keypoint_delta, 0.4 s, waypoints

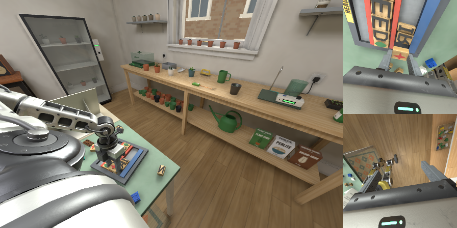R 439 133 -101, 0 100 0, 77 0 -64, 110. L -255 483 273, -7 98 -16, 92 0 -39, 41. Base. Head 40 36. Camera 1374, 0 59 81, 100 0 0

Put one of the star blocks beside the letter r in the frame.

R500500500 L501504499491500504509500496 B500500500
